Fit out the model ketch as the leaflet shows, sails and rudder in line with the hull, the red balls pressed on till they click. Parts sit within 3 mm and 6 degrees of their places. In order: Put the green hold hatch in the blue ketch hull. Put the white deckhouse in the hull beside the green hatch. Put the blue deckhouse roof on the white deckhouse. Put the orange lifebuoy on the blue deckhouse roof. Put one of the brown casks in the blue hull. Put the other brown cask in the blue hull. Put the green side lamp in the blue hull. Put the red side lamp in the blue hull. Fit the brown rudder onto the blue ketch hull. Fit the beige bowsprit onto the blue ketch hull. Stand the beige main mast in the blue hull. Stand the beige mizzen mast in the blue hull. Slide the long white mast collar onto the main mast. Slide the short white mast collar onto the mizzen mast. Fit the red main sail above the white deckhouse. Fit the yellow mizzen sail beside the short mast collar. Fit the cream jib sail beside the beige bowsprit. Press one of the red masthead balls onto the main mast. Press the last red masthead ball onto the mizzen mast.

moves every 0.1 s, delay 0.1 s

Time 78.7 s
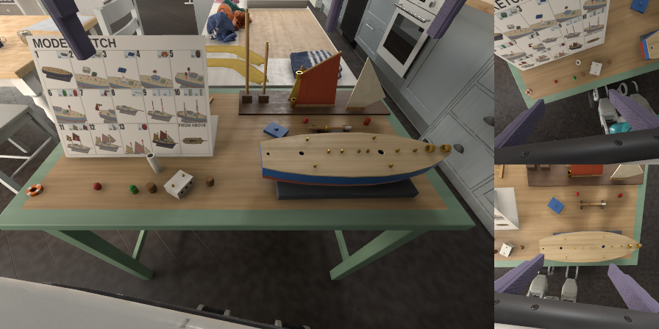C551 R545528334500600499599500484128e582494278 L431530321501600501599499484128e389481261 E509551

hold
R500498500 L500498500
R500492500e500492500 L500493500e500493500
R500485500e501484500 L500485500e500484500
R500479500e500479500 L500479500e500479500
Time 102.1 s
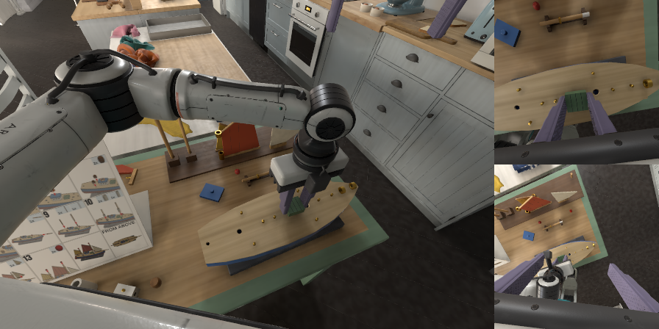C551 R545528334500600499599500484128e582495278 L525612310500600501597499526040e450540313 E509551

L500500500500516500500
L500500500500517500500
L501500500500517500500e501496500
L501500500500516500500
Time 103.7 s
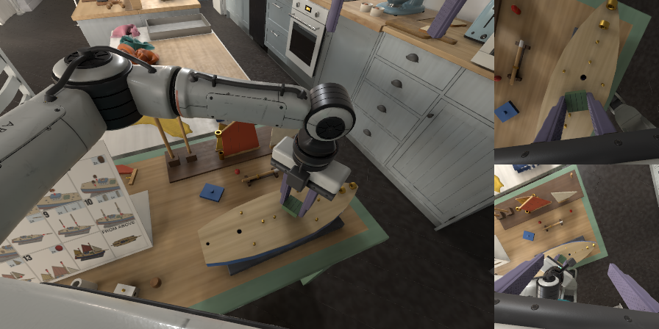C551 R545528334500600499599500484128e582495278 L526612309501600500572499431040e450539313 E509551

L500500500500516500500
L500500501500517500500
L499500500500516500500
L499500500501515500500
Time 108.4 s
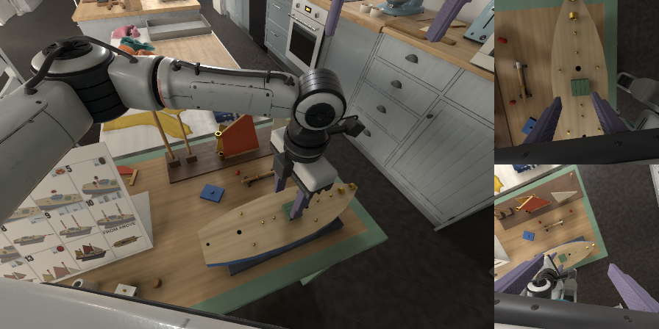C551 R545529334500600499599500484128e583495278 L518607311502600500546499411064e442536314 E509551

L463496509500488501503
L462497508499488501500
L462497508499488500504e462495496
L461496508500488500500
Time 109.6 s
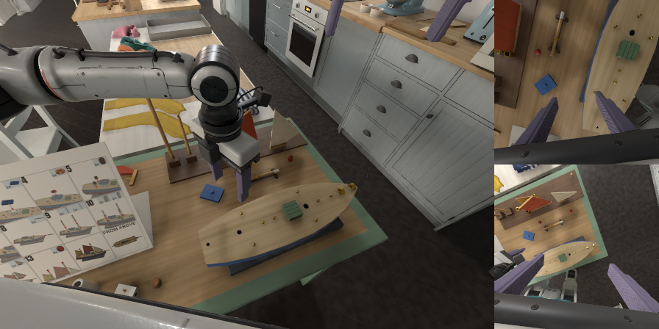C551 R545529334500600499599500484128e583495278 L488603317502600501572499431075e413534310 E509551

B499500500
B491500500
B478500500
B463500500
B451500500
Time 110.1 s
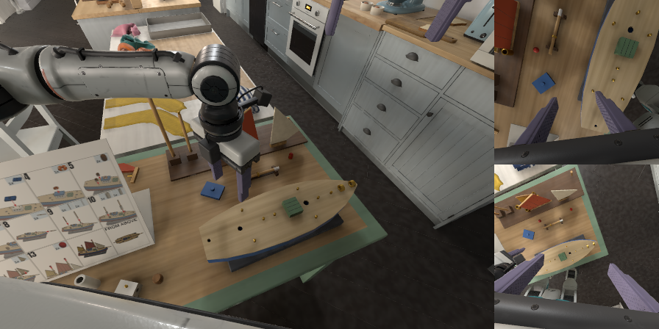C551 R545530334500600499599500484128e582495275 L488603317501600500572499431075e412534307 E509551

B445500500
B446500500
B452500500
B463500500
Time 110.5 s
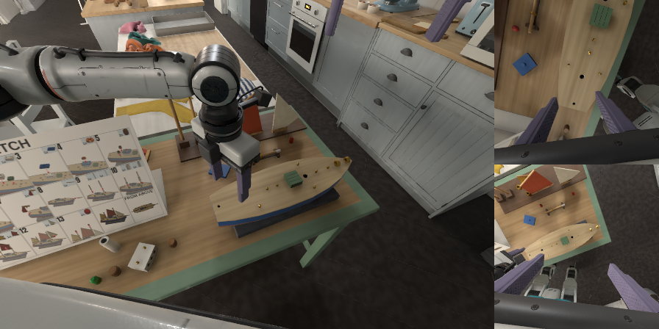C550 R545529334500600499599500484128e583495278 L489603317502600501572499431075e413534311 E509551

B477500500
hold
hold
L491500502500497500500 B500500500
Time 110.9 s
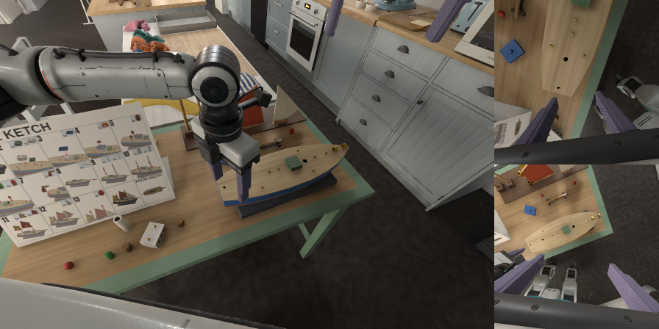C550 R545529334500600500599500484128e583495279 L489603317502600501572500431075e413534311 E509551

L480499500500493500503
L469499498500490500500
L461502499500487500500
L457504500500486500500
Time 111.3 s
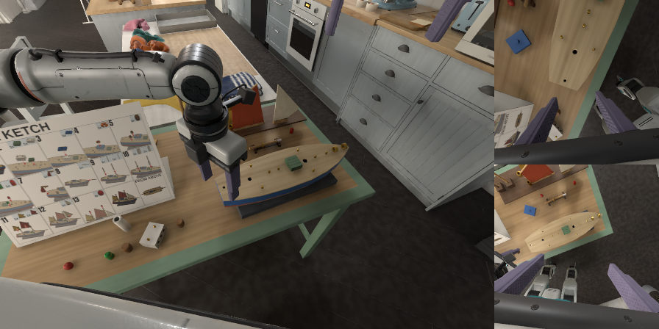C550 R545529334500600500599500484128e583495278 L478603317502600501580500440075e401535305 E509551

L457504498499485500494
L458508496499486500500
L461514494500487501500
L464520490500489501505e472504474
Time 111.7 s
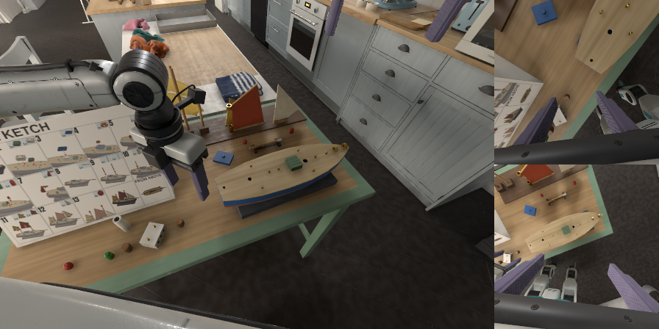C551 R545529334500600499599500484128e583495278 L459606316502600501591499459078e385537293 E509551

L467524486500491501500
L469526483500491500500
L469527481500491500500
L471525483500492500500
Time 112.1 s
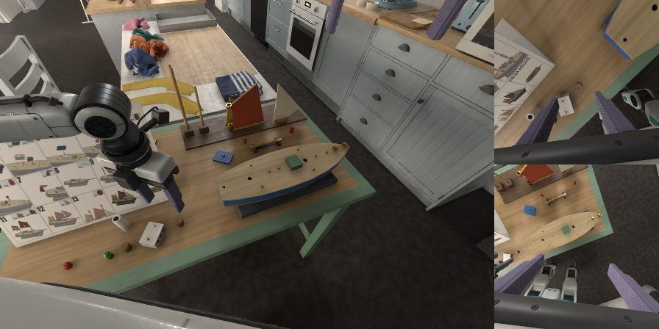C551 R545529334500600499599500484128e582495278 L445616309501600502596499473073e373540280 E509551

L474522486500493500497
L480516490500495501500
L487511492499497501500
L494505496499498500500
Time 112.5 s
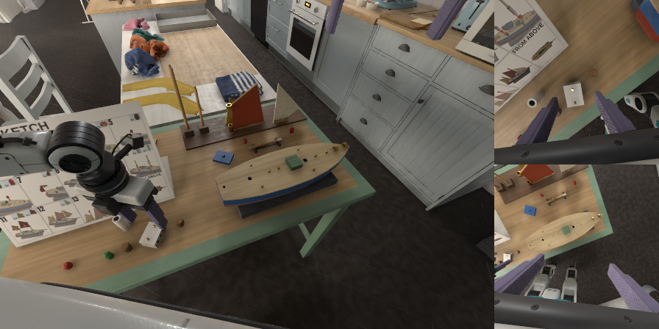C551 R545529334500600499599500484128e583495278 L435625304501600502598500482070e368541271 E509551

L498501499500499500500
hold
hold
hold
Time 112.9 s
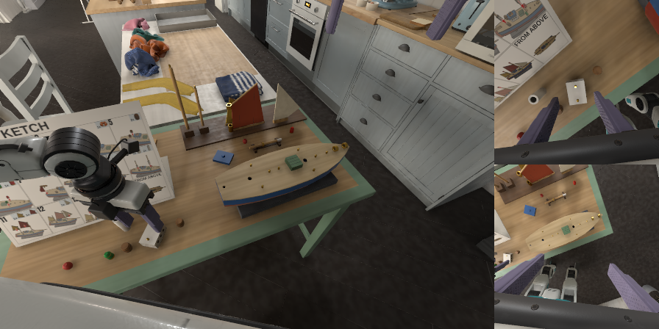C551 R545529334500600499599500484128e582495278 L434626303501600502599500483070e368541270 E509551

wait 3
L500502500
L500503500
hold
hold
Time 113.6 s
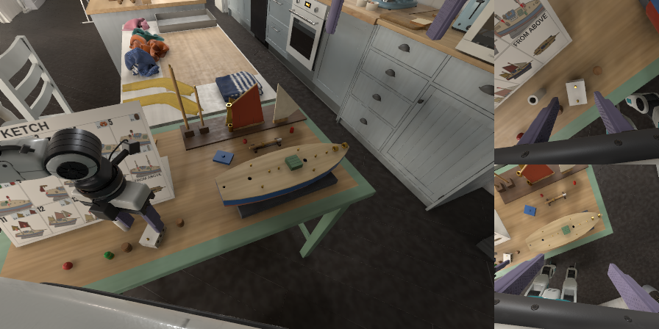C551 R545529334500600499599500484128e582495278 L434626303501600502599500483070e368541270 E509551

L500505500500500500503
L500511500500500500495
L500518499
L499522499
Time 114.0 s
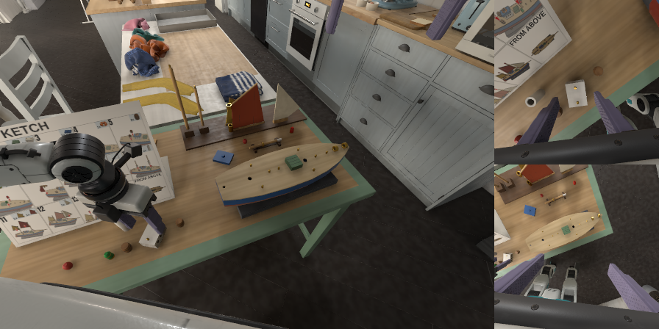C551 R545529334500600499599500484128e582495278 L434631303501600501599500483069e368542271 E509551

L499524499
L499523499500500500495
L499518499e503502505
L500511500
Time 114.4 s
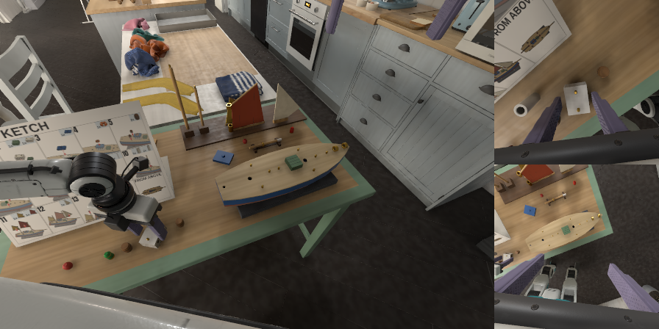C551 R545529334500600499599499484128e583495278 L433641302500600501599500483060e370545273 E509551

hold
L500501499
hold
hold
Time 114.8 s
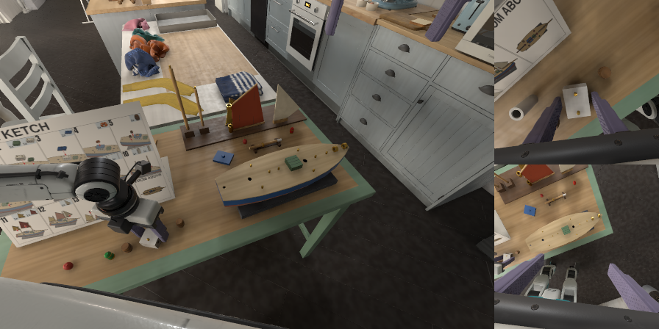C551 R545529334500600499599500484128e583495278 L434642303501600501599500483060e370545274 E509551

L500500500500499500495
hold
hold
L500500500500500500495
hold
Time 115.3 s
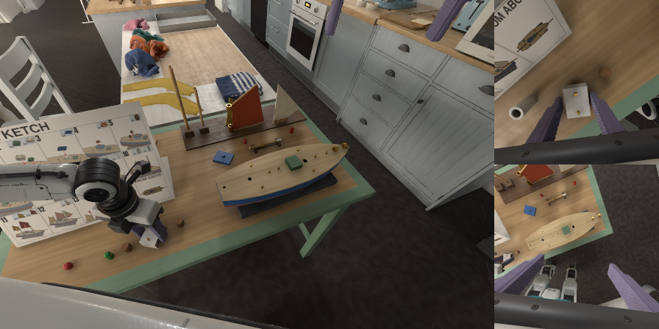C551 R545529334500600499599500484128e583495278 L434642303501600501599500484055e370545273 E509551

L500500500500500500495
hold
L500500500500500500495
hold
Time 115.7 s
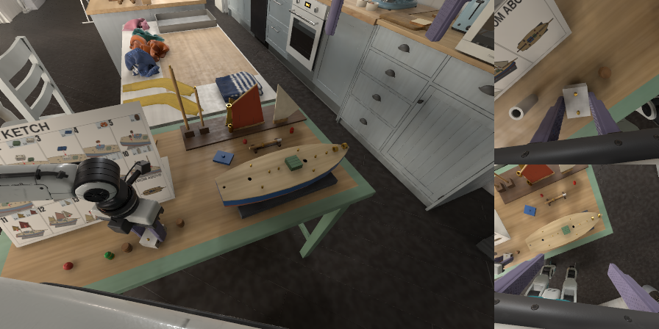C551 R545529334500600499599500484128e583495278 L434642303501600501599500484044e370545273 E509551

L500500500500500500495
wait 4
L501490500
L502478501
L502466502
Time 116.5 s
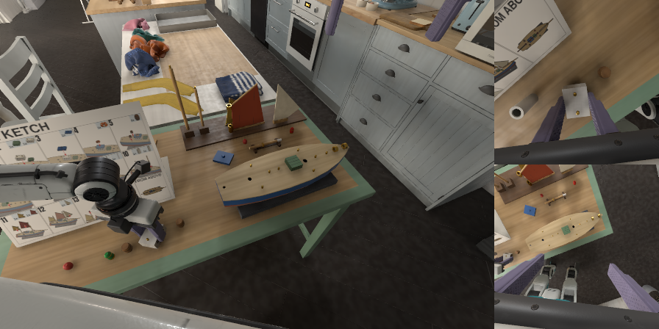C551 R545529334500600499599500484128e583495278 L434639303501600501599500484043e369544272 E509551

L505459504499501500500
L512460508499504500500
L521465513500508500500
L527469518500510500500
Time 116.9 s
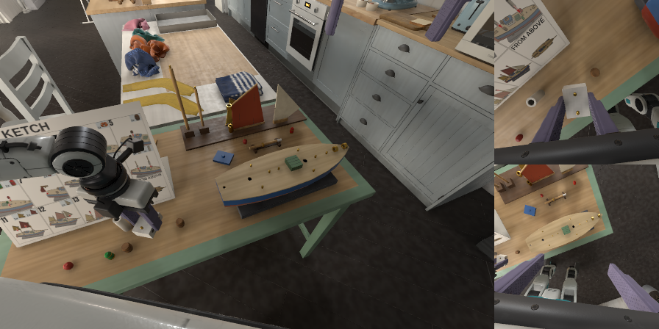C551 R545529334500600499599499484128e583495278 L438622305501600501598499480043e371540276 E509551

L531470521500511500500
L533472521500512500500e526489534
L534476521501513500500
L536486519501514500500
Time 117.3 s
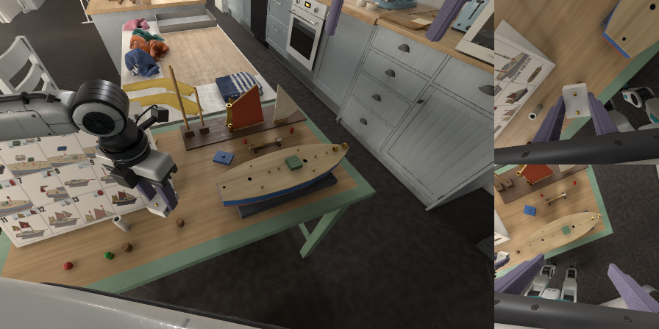C551 R545529334500600499599499484128e583495278 L451610314501600501593500463043e382537290 E509551

L538494517500515500500
L539498516500516499500
L539499516501516499500
L538500516501516499500
